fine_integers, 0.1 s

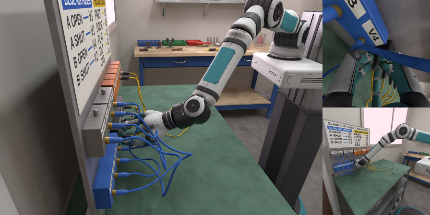R 757 421 124, 89 -11 -45, -4 -98 17, 30, tips 0 -25 146, 21 -7 146, 13 18 146, -13 18 147, -21 -7 147. Base. Camera 637 1001 520, 1 -90 -45, -100 -1 1
75707,42083,12437,25387,845,15442,2976,0,-2459,14648,2104,-671,14584,1287,1800,14639,-1291,1771,14650,-2076,-653,14652,0,0,0

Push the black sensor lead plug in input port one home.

74842,42063,12773,25371,849,15438,4076,0,-3219,14644,2887,-905,14692,1544,2149,14642,-1532,2115,14664,-2518,-810,14653,3,-1,-1
